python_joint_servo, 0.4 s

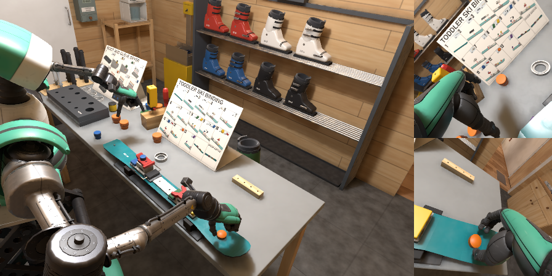R joints 77 85 -87 109 60 -41 38, 500 -390 73, 2 1 -100, 100 -1 2, 41, tips 15 19 124, 24 74 126, 6 75 125, -10 41 66, -21 39 59. L joints 78 91 -74 133 62 -61 48, 435 302 171, 0 0 -100, -100 1 0, 72, tips 15 12 123, 15 -106 124, 6 -44 75, -10 -40 66, -21 -39 59. Torso joints 257. Base. Camera 121 -866 817, 45 71 -55, 86 -50 5
right.servo_j([1.336, 1.486, -1.526, 1.898, 1.043, -0.720, 0.665])
right.gripper.move(0.041)
right.move_thumb(0.015, 0.019, 0.124)
right.move_index(0.024, 0.074, 0.126)
right.move_middle(0.006, 0.075, 0.125)
right.move_ring(-0.010, 0.041, 0.066)
right.move_little(-0.021, 0.039, 0.059)
left.servo_j([1.364, 1.593, -1.289, 2.317, 1.081, -1.068, 0.842])
left.gripper.move(0.072)
left.move_thumb(0.015, 0.012, 0.123)
left.move_index(0.015, -0.106, 0.124)
left.move_middle(0.006, -0.044, 0.075)
left.move_ring(-0.010, -0.040, 0.066)
left.move_little(-0.021, -0.039, 0.059)
torso.move(0.257)
base.move(0.000, 0.000, 0.000)

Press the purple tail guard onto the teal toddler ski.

right.servo_j([1.359, 1.509, -1.497, 1.936, 1.074, -0.768, 0.651])
right.move_middle(0.006, 0.074, 0.125)
right.move_ring(-0.010, 0.040, 0.065)
left.servo_j([1.370, 1.615, -1.279, 2.307, 1.151, -1.027, 0.757])
left.gripper.move(0.068)
left.move_thumb(0.015, 0.010, 0.124)
left.move_index(0.015, -0.103, 0.125)
left.move_little(-0.021, -0.039, 0.060)
